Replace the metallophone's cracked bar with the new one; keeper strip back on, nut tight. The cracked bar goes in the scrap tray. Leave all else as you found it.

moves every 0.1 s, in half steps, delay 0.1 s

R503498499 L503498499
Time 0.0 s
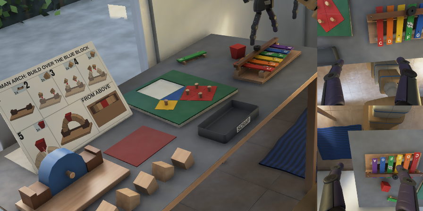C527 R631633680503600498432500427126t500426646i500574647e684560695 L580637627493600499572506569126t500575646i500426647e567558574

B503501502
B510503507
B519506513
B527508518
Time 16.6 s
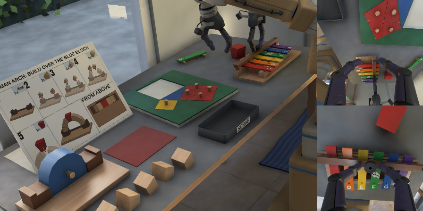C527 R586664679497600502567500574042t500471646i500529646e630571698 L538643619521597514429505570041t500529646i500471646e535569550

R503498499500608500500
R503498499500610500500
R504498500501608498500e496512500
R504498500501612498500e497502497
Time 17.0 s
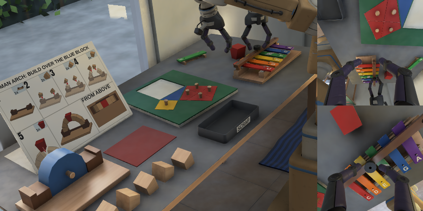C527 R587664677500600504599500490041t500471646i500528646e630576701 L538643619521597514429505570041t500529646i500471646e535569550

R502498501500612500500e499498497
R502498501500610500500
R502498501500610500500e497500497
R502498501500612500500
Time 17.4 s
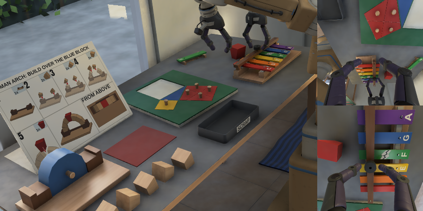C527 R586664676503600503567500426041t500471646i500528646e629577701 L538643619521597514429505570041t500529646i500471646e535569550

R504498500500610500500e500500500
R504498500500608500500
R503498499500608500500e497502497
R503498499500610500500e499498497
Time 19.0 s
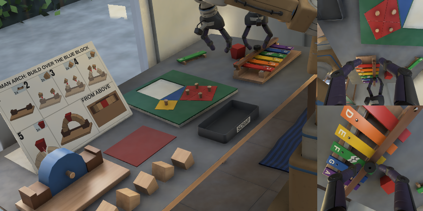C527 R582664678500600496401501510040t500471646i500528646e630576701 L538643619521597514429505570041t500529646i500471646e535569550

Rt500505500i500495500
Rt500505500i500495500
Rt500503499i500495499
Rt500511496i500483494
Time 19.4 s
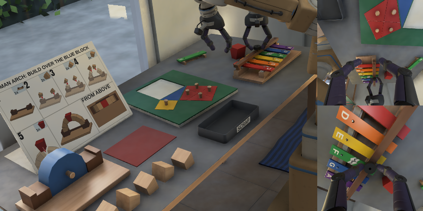C527 R582665678500600497401500516027t500478646i500522646e629577701 L538643619521597514429505570041t500529646i500471646e535569550

Rt500520492i500471487
Rt500525488i500465481
R502496501500492500500t500524489i500466482
R502496501500454500500t500523490i500468484
R502496501500412500500t500521491i500470486
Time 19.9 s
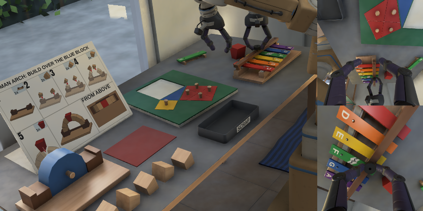C527 R582665678500600497401501514021t500481645i500519645e629577701 L538643619521597514429505570041t500529646i500471646e535569550

R502496501500394500500t500520492i500472487e500478489
R502496501500390500500t500519493i500473488
R502496501500390500500t500518493i500474489
R502496501500388500500i500475489e502478486
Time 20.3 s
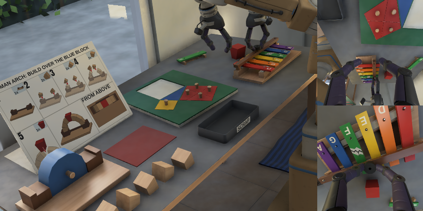C527 R582665677503600498417501445021t500480645i500518646e629573699 L538643619521597514429505570041t500529646i500471646e535569551

R502496501499388502500t500516493i500477490
R503496499500390500500t500515494i500479491
R503496499500388500500t500514495i500480492e497482481
R503496499500388500500
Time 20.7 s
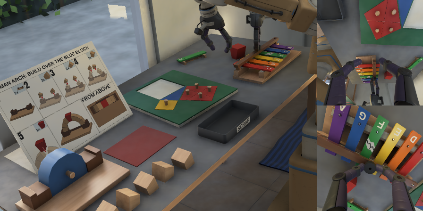C527 R584665675503600500486501401022t500480645i500519646e630569696 L538643619521597514429505570041t500529646i500471646e535569551

R502498501500392500500
R502498501500388500500t500513495i500481493e499496493
R502496501500388500500i500482493e498502499
R502496501500390500500e497504501
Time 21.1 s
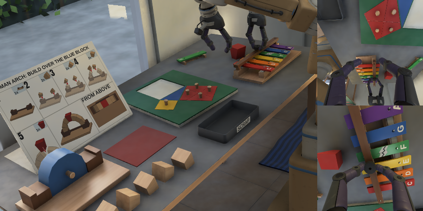C527 R586665676503600503564501423022t500480645i500519646e630565693 L538643619521597514429505570041t500529646i500471646e535569551

R503498499500392500500t500512496i500483494
R503498499500388500500e498502499
R503496499500388500500t500511496e498508504
R503496499498392499500
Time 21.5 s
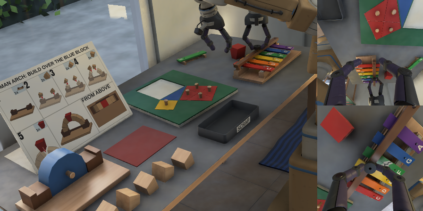C527 R587664677500600504600500497022t500480646i500519646e630565693 L538643619521597514429505570041t500529646i500471646e535569551

R503496499500392500500t500510496i500484494e498502499
R503496499499390502500i500485495
R503498499499388502500t500510497e498502499
R503496499500390500500e497510503
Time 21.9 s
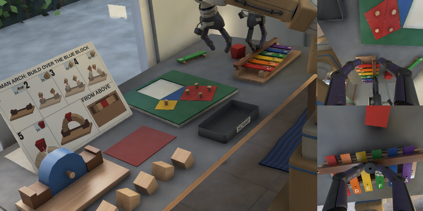C527 R586664679497600502570500572022t500480645i500519646e630565693 L538643619521597514429505570041t500529646i500471646e535569550

R503496499500390500500
R503498499500388500500t500509497i500486495e497502497
R503498499500390500500t500507498i500488496
R502498501500398500500t500505498i500491497
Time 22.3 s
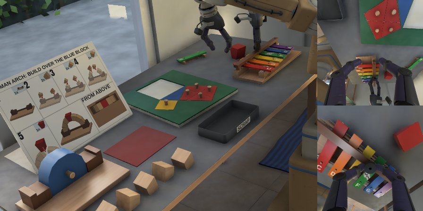C527 R585664680497600500493500600023t500481646i500520646e630565693 L538643619521597514429505570041t500529646i500471646e535569550

R502494501500440500500t500502499i500497499
R502492501500492500500t500499500i500501500
R502494501500546500500t500497500i500503500
R502496501499588502500t500496500i500505500
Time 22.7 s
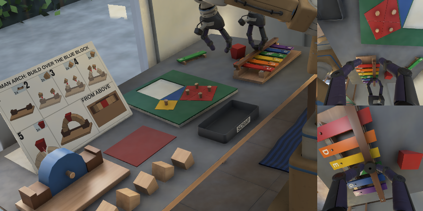C527 R583664680498600498450500587025t500479646i500520647e630563691 L538643619521597514429505570041t500529646i500471646e535569551

R504498502499608502500t500492500i500508500
R504498500500612500500i500506500
R503498499500612500500t500496500
R503498499500612500500
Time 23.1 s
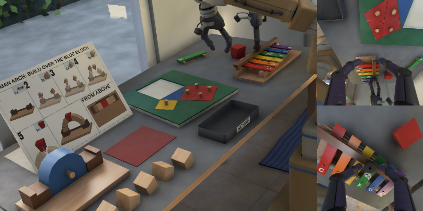C527 R585664680497600501532501595040t500471646i500528647e630568696 L538643619521597514429505570041t500529646i500471646e535569551

R504498502500610500500
R504498502500610500500
R504498502500610500500
R504498500500610500500e497518507
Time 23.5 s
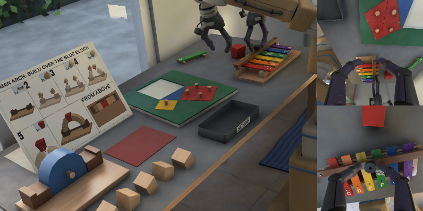C527 R586664679498600503587501549041t500471646i500528647e630572699 L538643619521597514429505570041t500529646i500471646e535569550

R504496500500610500500
R504496500500610500500
R503496499500610500500e496508498
R503498499500610500500e496500494
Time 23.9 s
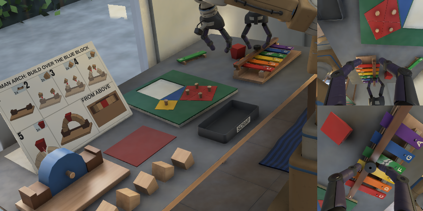C527 R586663677500600503595501468041t500471646i500528647e630576701 L538643619521597514429505570041t500529646i500471646e535569550

R503498499500612500500e497500497
R504498500500612500500e497500497
R504498500500610500500e497502497
R502498501500608500500e497502497
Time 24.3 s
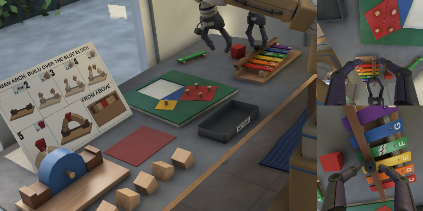C527 R585664676503600502539501408041t500471646i500528647e630576701 L538643619521597514429505570041t500529646i500471646e535569550

R502498501498612499500e495504496
R503498499500610500500e497500497
R503498499500610500500
R503496499499610502500e498504499
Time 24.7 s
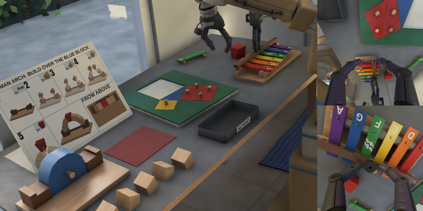C527 R583664676504600499459501409041t500471646i500528647e629576700 L538643619521597514429505570041t500529646i500471646e535569550

R502498501499610502500e499498497
R502498501500612500500e498496495
R503498499500612500500
R504496500500600500500e497510501
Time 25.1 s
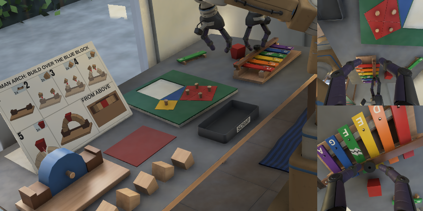C527 R582664677502600497405501470041t500471646i500528647e629576700 L538643619521597514429505570041t500529646i500471646e535569550

R504498500500564500500
R504498502500524500500
hold
hold
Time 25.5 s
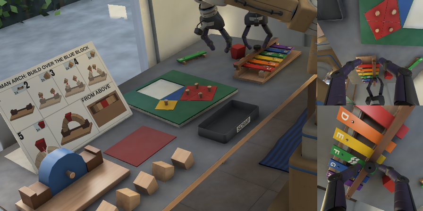C527 R582664678500600497402501519041t500471646i500528647e629577701 L538643619521597514429505570041t500529646i500471646e535569550

R503500497499506502500t500505500i500496500
R505502498499514502500t500506499i500491498
Rt500504500i500495500
Rt500505500i500495500
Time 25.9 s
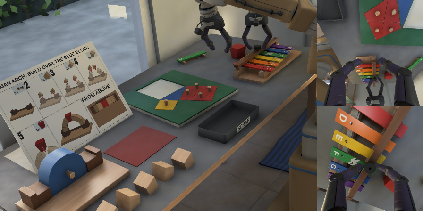C527 R582664678499600496403500524034t500474646i500525646e629578701 L538643619521597514429505570041t500529646i500471646e535569550

Ri500497501
Rt500505499i500492498
Rt500515494i500477491
R503498499500494500500t500523490i500466483
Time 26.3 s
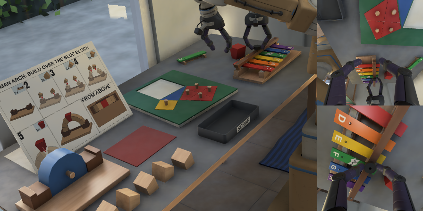C527 R582664678499600496403500525026t500479646i500521647e630578701 L538643619521597514429505570041t500529646i500471646e535569550

R503498499500454500500i500468484
R504496502499412502500i500469485e501480492
R504496502499394502500t500519492i500471487
R502496501500390500500t500518493i500473488
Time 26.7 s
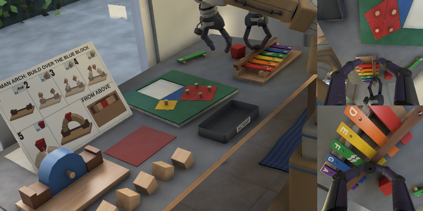C527 R582664678501600496402500481021t500481645i500519646e630574700 L538643619521597514429505570041t500529646i500471646e535569550

R502496501500390500500t500517494i500475489
R502496501500390500500t500516494i500476490e500478485
R502496501500390500500t500515494i500477491
R502498501500390500500t500514495i500479492
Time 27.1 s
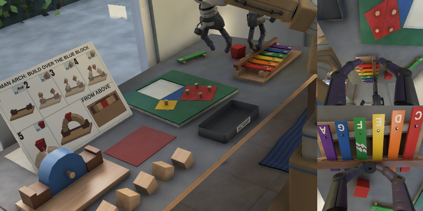C527 R583664676503600498440500420022t500480645i500519646e630571698 L538643619521597514429505570041t500529646i500471646e535569551

R503498499500388500500t500513495i500481492e499480482
R503498499499390502500t500512496i500482493
R503498499499388502500t500511496i500483494
R502498501500390500500
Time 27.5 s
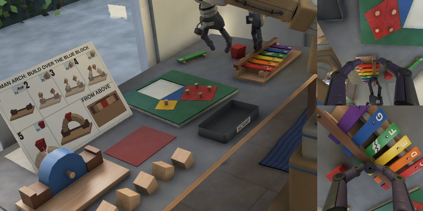C527 R585664675504600501519500402022t500480645i500519646e630567695 L538643619521597514429505570041t500529646i500471646e535569551

R502498501500388500500i500484494e495500491
R502498501500392500500t500510496e497506501
R502498501500392500500i500484494e497506501
R503498499499388502500t500509497e498502499
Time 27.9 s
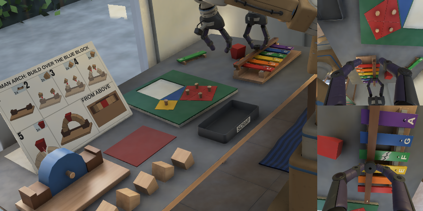C527 R586664676502600503590499457022t500480645i500519646e630565693 L538643619521597514429505570041t500529646i500471646e535569551

R503498499499388502500t500510497i500483494e499500497
R503498499500388500500t500512496i500481493e498502499
R503498497500388500500e497506501
R505500498500390500500t500511496i500482493
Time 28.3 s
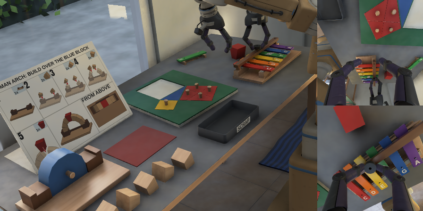C527 R587664678499600504592500539022t500480645i500519646e630565693 L538643619521597514429505570041t500529646i500471646e535569551

R504498500499392502500t500510497i500483494e499502502
R504498500500390500500i500484495e498506504
R504498500500392500500t500509497i500485495e497506501
R504498500500388500500i500486495e498506504
